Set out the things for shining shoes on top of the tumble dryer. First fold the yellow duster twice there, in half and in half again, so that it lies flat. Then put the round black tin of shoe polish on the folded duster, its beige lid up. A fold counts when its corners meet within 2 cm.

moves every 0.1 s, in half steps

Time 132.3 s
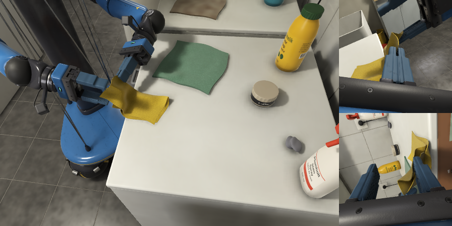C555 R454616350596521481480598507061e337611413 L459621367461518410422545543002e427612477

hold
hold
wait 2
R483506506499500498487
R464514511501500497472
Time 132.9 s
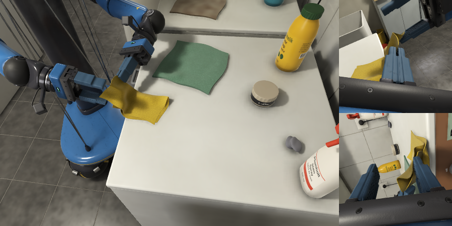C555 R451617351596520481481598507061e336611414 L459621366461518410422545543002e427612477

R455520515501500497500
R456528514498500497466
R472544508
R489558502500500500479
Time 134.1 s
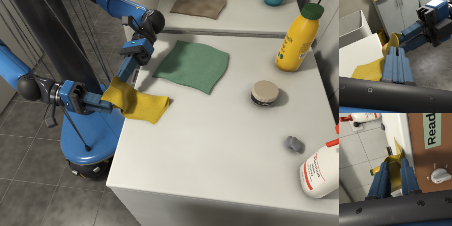C555 R454630349596518481483598506022e337611413 L459621367461518410422545543002e427612477

R519494493
R519498493
R512500497
R504500500
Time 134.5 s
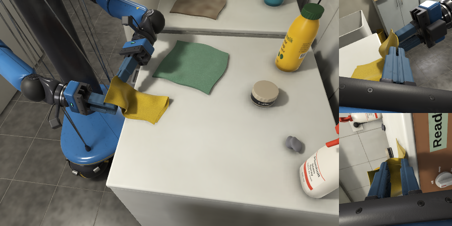C555 R457630348596518481483598506022e339612411 L459621366461518410422545543002e427612477

hold
hold
hold
R492496503500500500507
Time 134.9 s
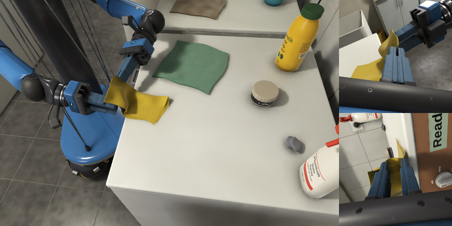C555 R457630348596518481483598506022e339612411 L459621367461518410422545543002e427612477

R486492504500500500514
R483490506
R483492506
R490496504
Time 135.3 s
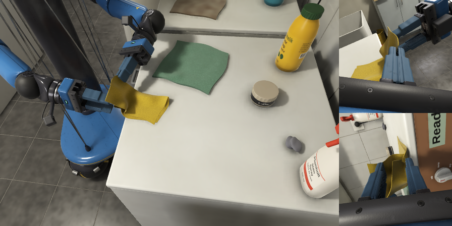C555 R453628349596518481482598506036e337611413 L459621367461518410422545543002e427612477

hold
R500498500
hold
hold
hold
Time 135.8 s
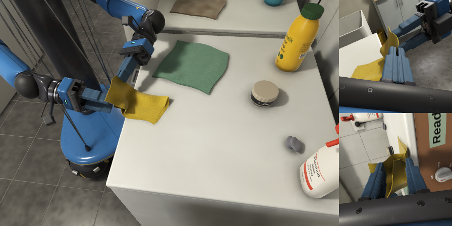C555 R453628350596518481483598506036e337611414 L459621367461518410422545543002e427612477

R503498501505500511497
R506496501508498523493
R507496500509500530500
R506496498511500531489
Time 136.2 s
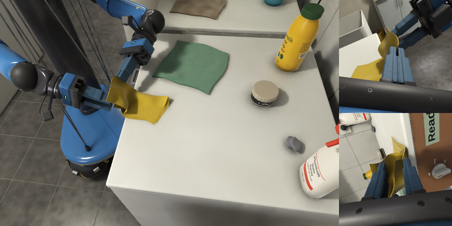C555 R454627350592536483466593512025e338612411 L459621367461518410422545543002e427612477

R506496498513500532500
R505498497512502530500
R510504496507502522500
R517508496504500510500
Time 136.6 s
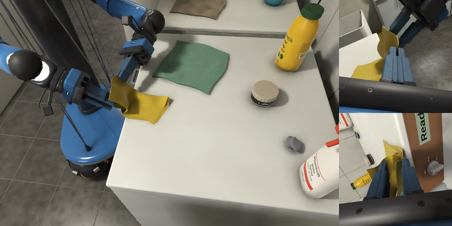C555 R456628349583553485449584518025e344614406 L459621367461518410422545543002e427612477

R518512495502498503500
R517510496
R511506498
hold
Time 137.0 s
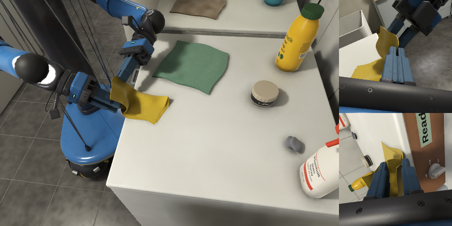C555 R459629348583554486449584518025e347614403 L459621367461518410422545543002e427612477

hold
R498500501500500500475
hold
hold
hold
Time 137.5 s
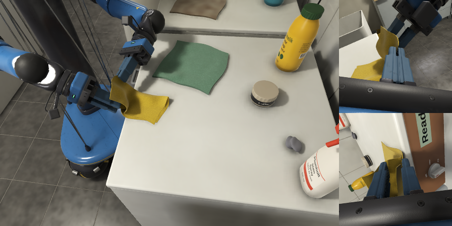C555 R459629348583554486449584518018e347614403 L459621367461518410422545543002e427612477

hold
hold
hold
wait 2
R493490500
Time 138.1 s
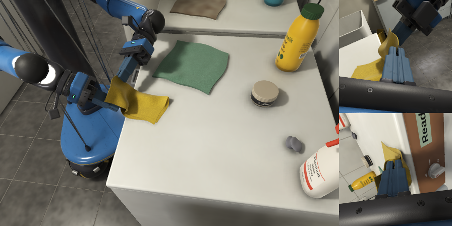C555 R459629348583554486449584518002e347614403 L459621367461518410422545543002e427612477

R484480501
R479478504
R477480505
R475484506
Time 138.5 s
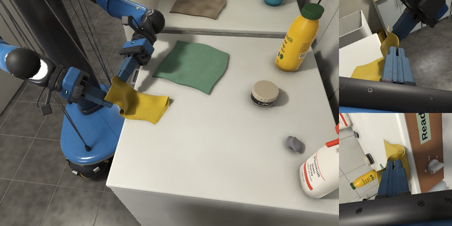C555 R455625349583554486449584518002e345614405 L459621366461518410422545543002e427612477

R475486506
R474488507
R475490506
R483492504
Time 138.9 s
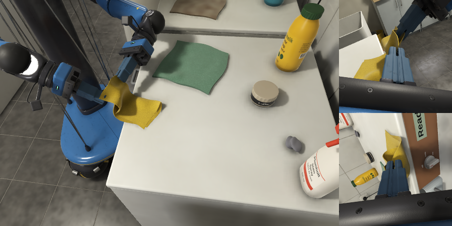C555 R450623351583554486449584518002e342613408 L459621366460517410422545543002e427612477

hold
hold
hold
R501494497498500497510
R505488497497500492524
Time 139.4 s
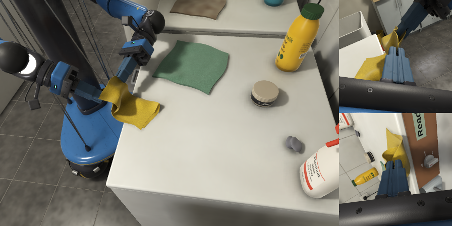C555 R449622351584553486449584518002e341613409 L459621366460517410422545543002e427612477

R505484497496500486500
R505484497493500481539
R506486498492500477500
R506486498491500475529
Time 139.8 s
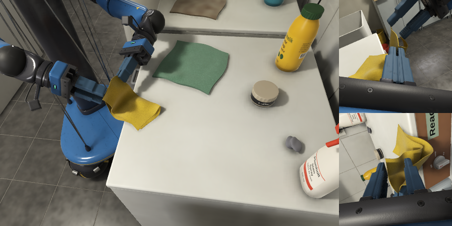C555 R451619350590541484461591514040e339612411 L459621367461518410422545543002e427612477

R503484498491500475500
R502486499492500477509
R502488499493500481500
R500490500494500487500
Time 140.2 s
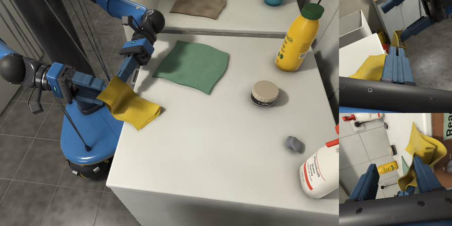C555 R451616350595524482477597508063e337611414 L459621367461518410422545543002e427612477

hold
hold
hold
R490496480502500506493
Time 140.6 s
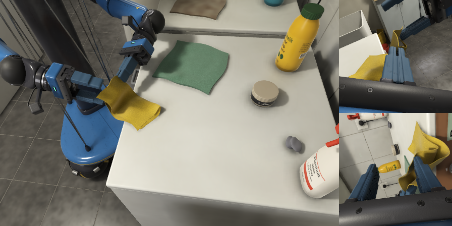C555 R451616350596521481480598507063e336611415 L459621367461518410422545543002e427612477

R480494461505500516484
R483496454511500524500
R494500457512500530476
R507504467513500535500
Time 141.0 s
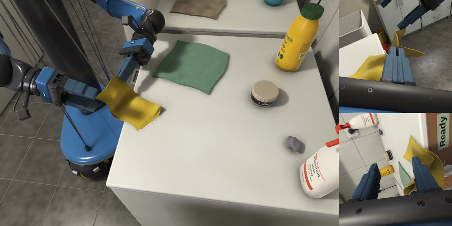C555 R448615342592535483467594512057e345613410 L459621367461518410422545543002e427612477

R517508478514500536481
R522508486515500535500
R524508489514500534492
R524508489513500535500
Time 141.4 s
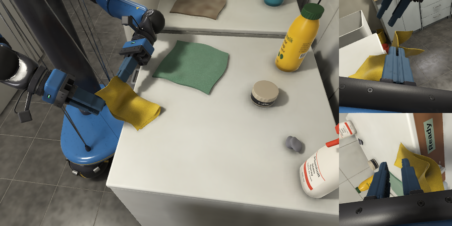C555 R453617337578562489441578522023e357615396 L459621367461518410422545543002e427612477

R524508489514500536492
R524508489515500535500
R524506489514498534494
R523508492513498535500
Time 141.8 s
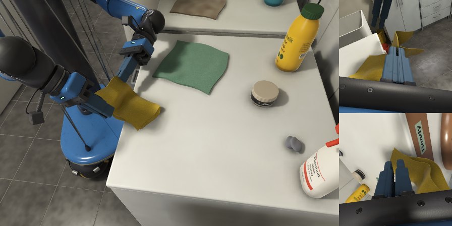C555 R458619335559581496423557529008e372612382 L459621367461518410422545543002e427612477

R527510497513500535500
R533516503514502534500
R537522510514502534493
R542528518513502532500
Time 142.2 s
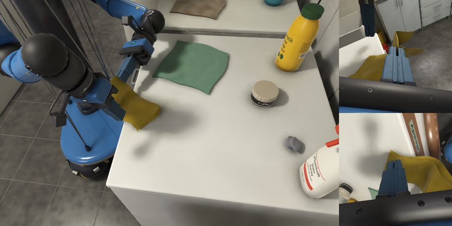C555 R465622335536593505412532534000e387605374 L459621367461518410422545543002e427612477

R546532528511502529500
R547534532511502529500
R544534529510502527500
R533532522507502519500
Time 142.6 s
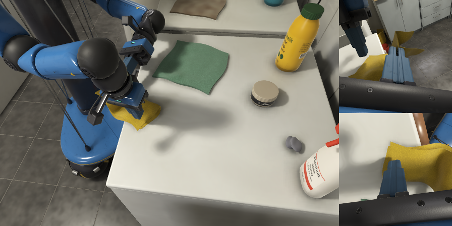C555 R474629341516598512408511537000e401598371 L459621367461518410422545543002e427612477

R519530514504502510500
R508524509
R503518505500500500500
R509510504500494500500
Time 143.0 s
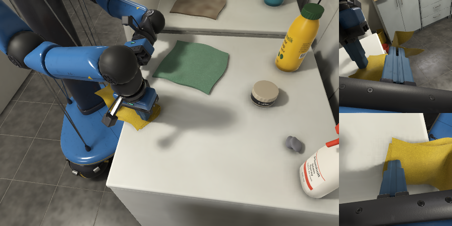C555 R478636344509598515408503538000e403596372 L459621367461518410422545543002e427612477

R521504503500490500500
R525502503500488500500
R525500503500486500500
R525500503499486498500
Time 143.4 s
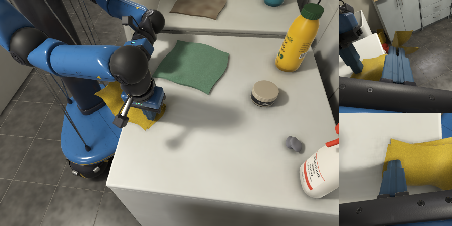C555 R483636344508598516405503530000e408593371 L459621367461518410422545543002e427612477

R525500503499488498500
R525502503500488500500
R525502503500486500500
R524500501502486499500
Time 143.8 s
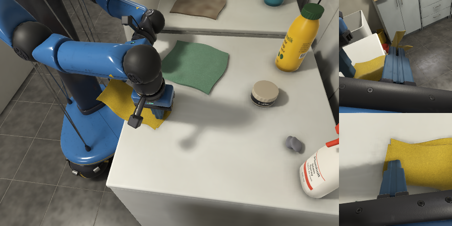C555 R488636345506599516402503520000e413588370 L459621367461518410422545543002e427612477

R523500502502490499500
R514502500500494500500
hold
R500500500499500498500
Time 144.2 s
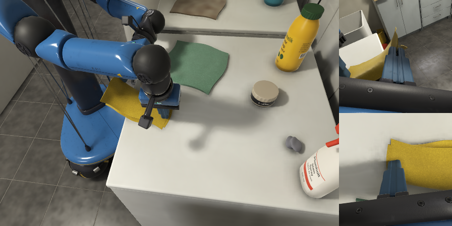C555 R491636345505598517401503514000e416585369 L459621367461518410422545543002e427612477

hold
hold
hold
hold
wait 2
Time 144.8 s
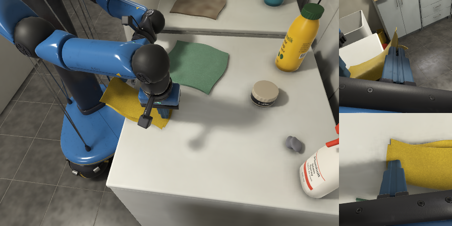C555 R491636345506598517401503515000e416585369 L459621367461518410422545543002e427612477

R499484498
R495466496500500496511
R477462486496504483500
R457468478493506471523
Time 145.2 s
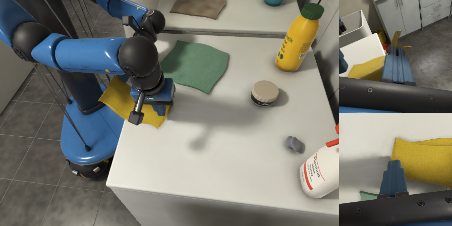C555 R488630343515598514402512516000e412589369 L460622367461518410422545543002e427612477

R448472474492506465500
R447476472493508464532
R447478472493508464500
R448476471492508462513
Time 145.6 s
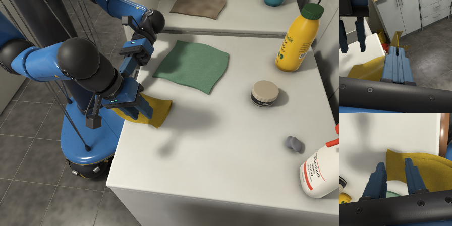C555 R476624337542591507410540520041e394602373 L459621366461518410422545543002e427612477

R452480476491506463500
R453486482491506463509
R456492490491506463500
R460500497489506464508
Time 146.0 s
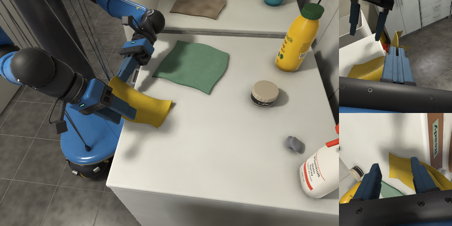C555 R468622334563578500424561521053e376610380 L459621367461518410422545543002e427612477

R464506504489504464500
R467510507489504464507
R466512510488504463500
R466512510488504463508
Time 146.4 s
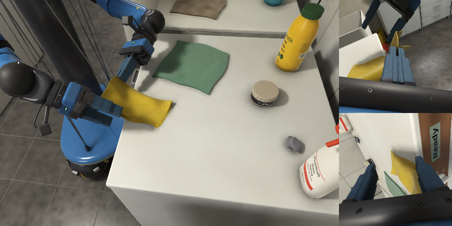C555 R459624335583555491447583516075e359614394 L459621367461518410422545543002e427612477

R466512510486506464500
R465510513487506465506
R471510521488504467500
R480510527491504470500
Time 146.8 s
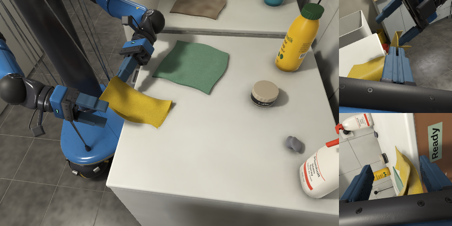C555 R452626339594531484471595510082e346614407 L459621367461518410422545543002e427612477

R494508535494502483500
R509502540
R516500540
R514502536
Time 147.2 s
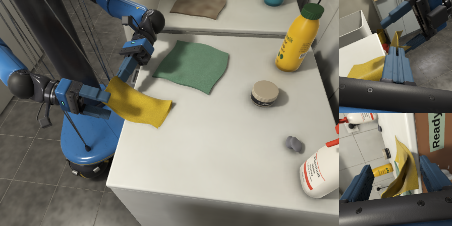C555 R454627347595526483475597508082e340612412 L459621367461518410422545543002e427612477

R507500522
hold
hold
hold
R498500511503500505497
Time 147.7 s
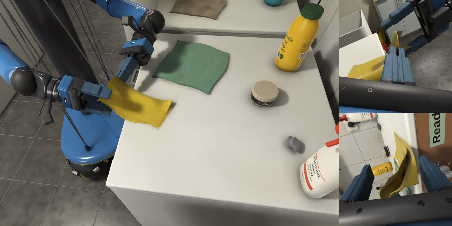C555 R454627349595526483475597508082e339612412 L459621367461518410422545543002e427612477

R494500520505500511500
R492498517503500512500
R491494508503500508500
R493492500503500508471
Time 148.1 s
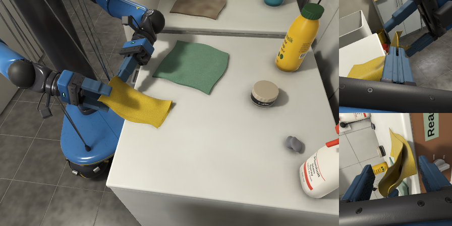C555 R452626352593533484468594511079e337611413 L459621367461518410422545543002e427612477

R497492492504500510460
R500492488504500510468
R500490488503500508467
R496492490502500506500
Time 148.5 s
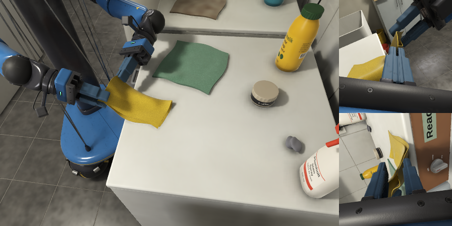C555 R452624350590540485462592513022e339612411 L459621367461518410422545543002e427612477

R497496492500500504500
hold
R499498498501500502500
hold
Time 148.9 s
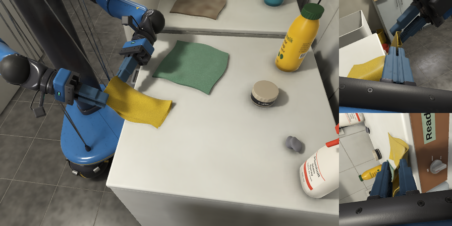C555 R451624349590542485460591513018e340612411 L459621367461518410422545543002e427612477

R500498500500500500493
hold
hold
R500498500500500500504
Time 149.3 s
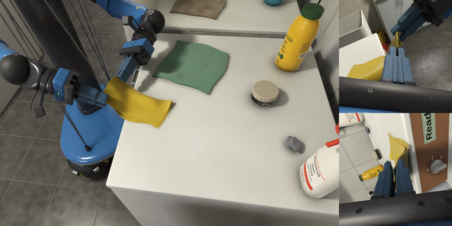C555 R451624349590542485460591513011e340612411 L459621367461518410422545543002e427612477

hold
R500500500
hold
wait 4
R502500499
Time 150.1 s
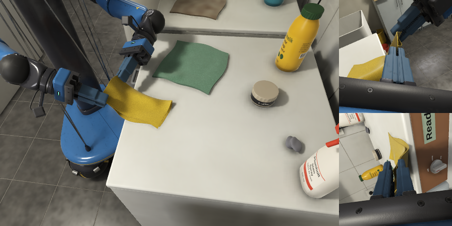C555 R451624349589542485460591513012e340612411 L459621367461518410422545543002e427612477

R504502500500500500494
R504502500500500500494
R500500500500500500494
hold
